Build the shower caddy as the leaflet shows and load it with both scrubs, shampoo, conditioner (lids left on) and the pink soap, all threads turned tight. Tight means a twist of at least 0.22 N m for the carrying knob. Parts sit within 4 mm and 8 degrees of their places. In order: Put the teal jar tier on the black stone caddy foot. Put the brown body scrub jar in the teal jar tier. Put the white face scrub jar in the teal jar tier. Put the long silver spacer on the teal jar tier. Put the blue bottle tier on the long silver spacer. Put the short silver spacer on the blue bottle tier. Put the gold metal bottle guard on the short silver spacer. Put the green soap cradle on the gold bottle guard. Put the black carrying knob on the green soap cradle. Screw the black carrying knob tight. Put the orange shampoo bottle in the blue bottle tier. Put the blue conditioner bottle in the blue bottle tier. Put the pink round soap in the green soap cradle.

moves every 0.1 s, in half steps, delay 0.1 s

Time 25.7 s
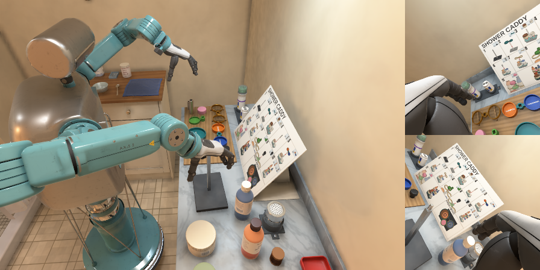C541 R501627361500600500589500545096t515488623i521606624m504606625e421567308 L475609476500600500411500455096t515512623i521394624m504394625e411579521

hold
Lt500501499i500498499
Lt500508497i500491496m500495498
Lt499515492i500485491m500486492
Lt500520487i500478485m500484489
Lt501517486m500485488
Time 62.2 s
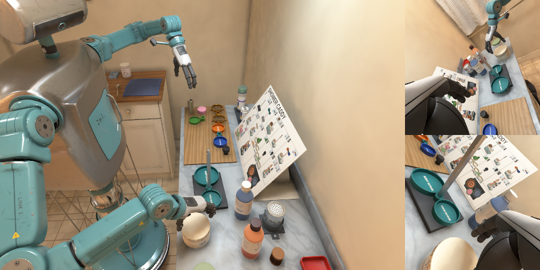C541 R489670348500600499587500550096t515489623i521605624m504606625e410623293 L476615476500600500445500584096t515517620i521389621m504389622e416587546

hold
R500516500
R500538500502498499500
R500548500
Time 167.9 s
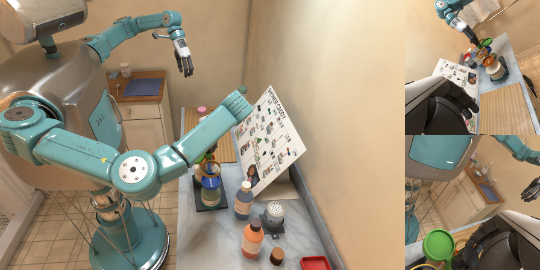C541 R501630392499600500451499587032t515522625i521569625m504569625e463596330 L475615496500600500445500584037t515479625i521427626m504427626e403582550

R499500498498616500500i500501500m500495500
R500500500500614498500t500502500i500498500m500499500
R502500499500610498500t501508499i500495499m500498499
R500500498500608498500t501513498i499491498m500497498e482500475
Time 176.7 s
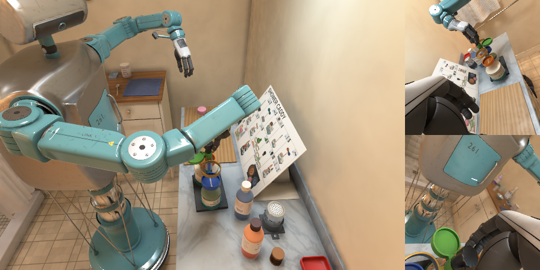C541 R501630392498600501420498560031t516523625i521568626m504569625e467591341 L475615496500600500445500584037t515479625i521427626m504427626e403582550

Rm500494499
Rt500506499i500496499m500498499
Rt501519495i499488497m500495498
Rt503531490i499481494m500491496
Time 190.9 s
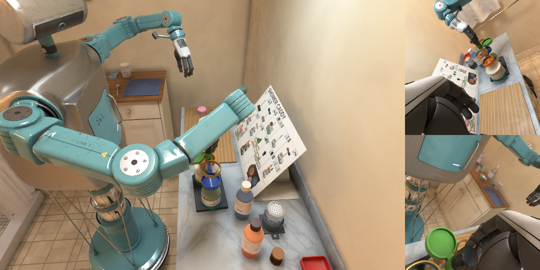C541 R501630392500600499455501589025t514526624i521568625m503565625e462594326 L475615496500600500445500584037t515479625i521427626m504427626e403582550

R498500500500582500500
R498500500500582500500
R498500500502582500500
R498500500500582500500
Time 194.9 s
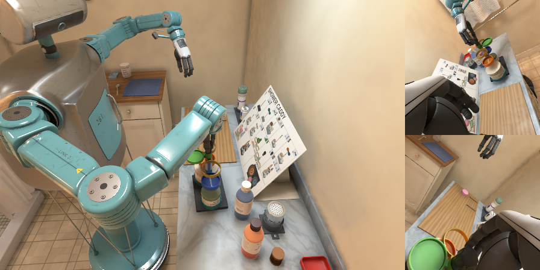C541 R501630392499600499522501598026t514526624i521567626m504565625e455590313 L475615496500600500445500584037t515479625i521427626m504427626e403582550

R500500500500582500500
R500500500500582500500
R500500500500582500500
R500500500500582500500
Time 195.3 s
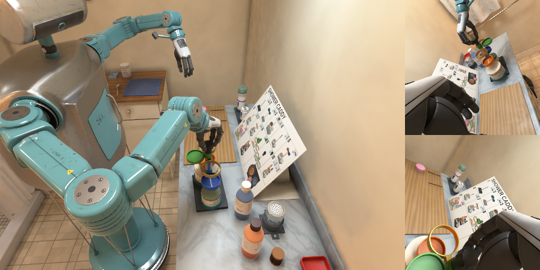C541 R501630392499600499572501569025t514525624i522566626m504564625e453588310 L475615496500600500445500584037t515479625i521427626m504427626e403582550

R500500500500582500500e525492533
R500500500500582500500
R500500500498582500500t505528490i498480493m501490496
R500500500498582500500t502512497i499491498m500496499
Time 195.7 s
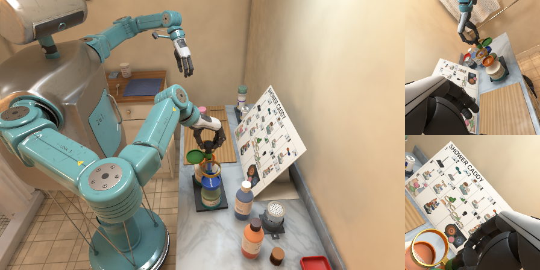C541 R501630392499600500599501510025t514525624i522566626m504564625e459587319 L475615496500600500445500584037t515479625i521427626m504427626e403582550

R500500500500576500500t500499500i500501500m500501500e531496566
R500500502500518500500m500501500
R500500502500442502500t500499500i500502500m500502500
R499500498501396502500t501499500i500502500m500502500
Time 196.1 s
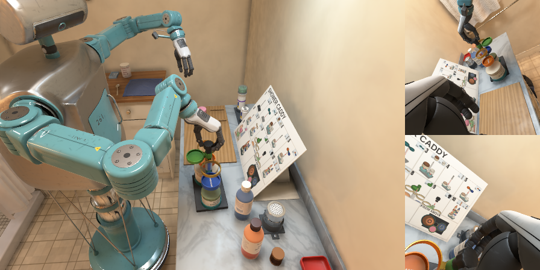C541 R501630392499600500597501476029t513523624i522568626m503566626e463586326 L475615496500600500445500584037t515479625i521427626m504427626e403582550

R499500498502384500500t500496500i500504500m500504500e452502420
R500500500502388499500t501495500i500506500m500506500
R501500502502396499500t501497500i499505499e473492462
R502500500502402500500t501500500i499502500
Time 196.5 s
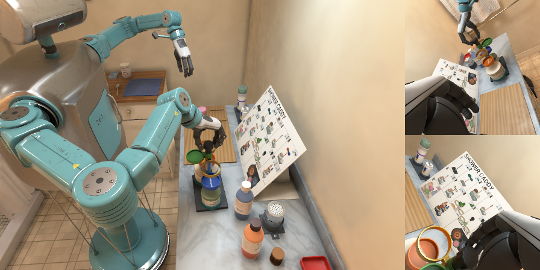C541 R501630392499600499582502557039t514519624i522573626m503572626e453586310 L475615496500600500445500584037t515479625i521427626m504427626e403582550

R502498499502404500500i500499500m501501500
R500500498502402500500i500499500
R500500500502396500500
R500500502502392500500
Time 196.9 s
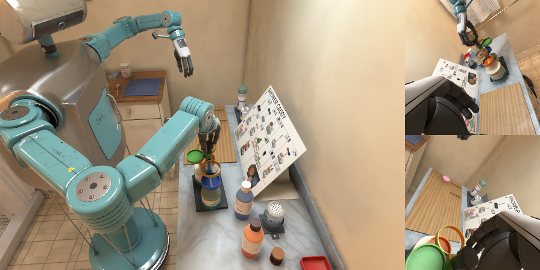C541 R501630391499600499526501597039t515520624i521574626m504573626e455589313 L475615496500600500445500584037t515479625i521427626m504427626e403582550

R500500502502386500500
R500500502502384500500t500502500i500498500m500497500
R500500502500382500500t500505500i500495500m500494500e546486611
R500500502500388498500i500495500
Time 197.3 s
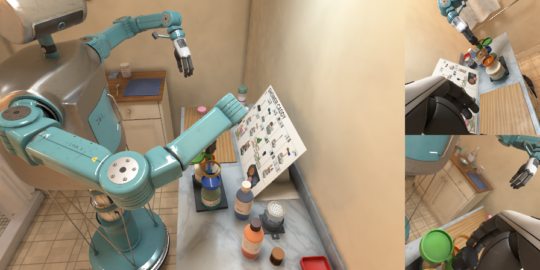C541 R501630392499600500457499590038t515520624i521573625m504573626e462591326 L475615496500600500445500584037t515479625i521427626m504427626e403582550

R500498500500426500500t500505500i500495500m500494500
R500498500498468500500t500499500i500495500m500494500
Ri500497500m500494500
Rt500505499i500497499m500498499
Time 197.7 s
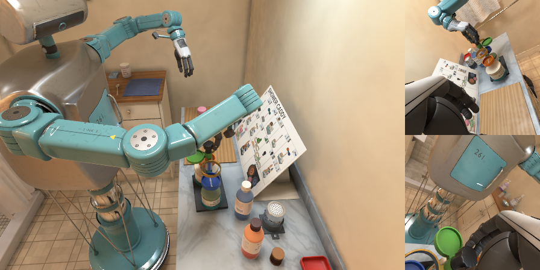C541 R501630392498600501416498555029t515523625i521568626m504566626e467588342 L475615496500600500445500584037t515479625i521427626m504427626e403582550

Rt502520495i500489497m500495497
R503502497498516500500t503531490i499482494m500492496
R501500496498546500500t504535487i499478492m500489495
R500500498500570500500t504533488e477506422
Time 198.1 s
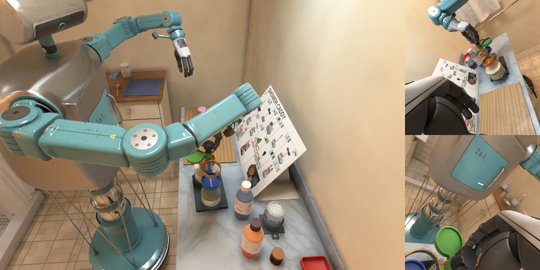C541 R501630392499600499418499557026t515525624i522567625m504565625e467588342 L475615496500600500445500584037t515479625i521427626m504427626e403582550

R500500498500580500500i499477492m501488495
R500500498500582500500
R499500498500582500500
R499500498500582498500
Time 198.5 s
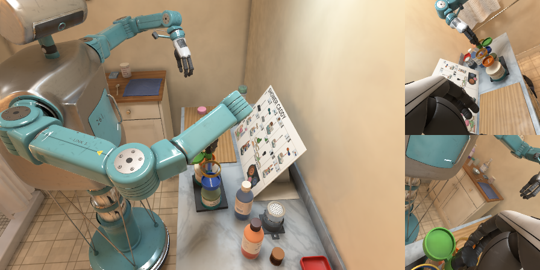C541 R501630392499600499465500594025t513526624i523566625m504564625e461590322 L475615496500600500445500584037t515479625i521427626m504427626e403582550

R499500498500582500500
R498500500500582500500t507533488e470482449
R498500500500582500500
R498500500500582500500
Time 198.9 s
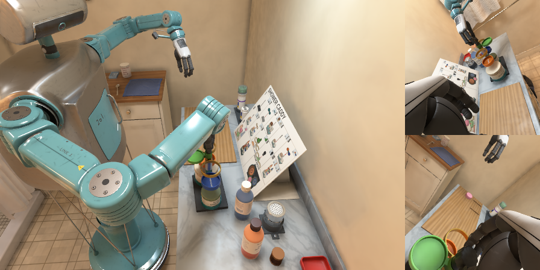C541 R501630392499600499515501599025t512526624i523566625m504564625e456589314 L475615496500600500445500584037t515479625i521427626m504427626e403582550

R498500500500582500500t508533487
R498500500500582500500
R498500501500582500500
R498500501500582500500
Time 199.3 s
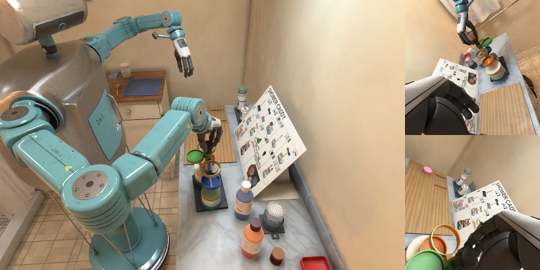C541 R501630392499600499567501574025t513526624i523566625m504564625e453585309 L475615496500600500445500584037t515479625i521427626m504427626e403582550

R497500503498582500500
R497500503498582500500
R499500504499582498500e534490554
R499500504500582498500t509533487
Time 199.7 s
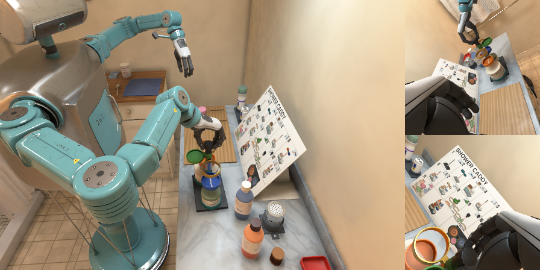C541 R501630391499600499597502525025t513526624i523566625m504564625e457584315 L475615496500600500445500584037t515479625i521427626m504427626e403582550

R499500504500582500500
R499500504500582500500t505519495i498487496m500494498e533494574
R501500504498582500500t500502500i500499500m500499500e528470575
R501500504498546500500t499499500i500501500m500501500e515468545
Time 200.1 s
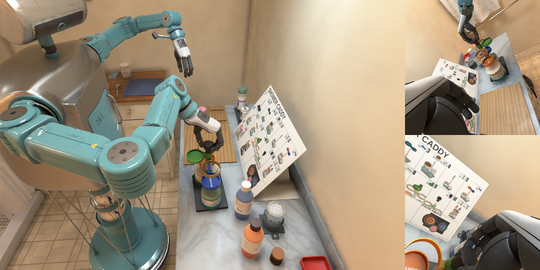C541 R501630391499600500595501468025t514526624i523566625m504564625e463583327 L475615496500600501445499584037t515479625i521427626m504427626e403582550

R501500504500472500500t501499500i500502500m500501500
R500500502502412500500t502499500i500502500m500502500e471494429
R498498500502388500500t501498500i500502500
R498498500500384500500t501495499i500506500m500507499
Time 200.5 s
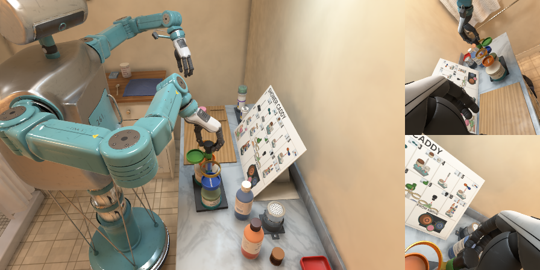C541 R501630392499600500599501486031t513523625i523569626m504567626e460579321 L475615496500600500445500584037t515479625i521427626m504427626e403582550

R500500500500386500500t501496500i499505500e456506429
R502500500502390500500t501498500i499503500
R502500499504398501500t501501500i499500500m500501500
R500500498504404501500
